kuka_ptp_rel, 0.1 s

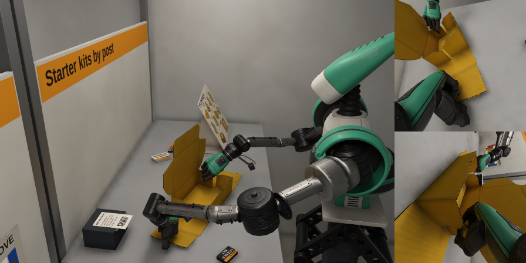R joints 27 42 -38 112 36 -50 -41, 527 -124 40, 62 -18 -77, 28 96 0, 0, tips 17 36 105, 20 50 107, 6 46 62, -10 43 56, -22 42 51. L joints 74 42 -84 58 115 -69 -84, 548 248 -6, 0 8 -100, 0 100 8, 8, tips 16 -16 107, 20 -35 72, 6 -43 74, -10 -40 66, -21 -39 60. Torso joints 299. Base. Camera 190 1162 809, 26 -89 -38, -96 -28 0

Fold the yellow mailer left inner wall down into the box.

L: PTP_REL {A1 -0.06, A2 -0.04, A3 0.03, A4 0.65, A5 -0.28, A6 0.32, A7 0.65}
L: GRIP(8.0)
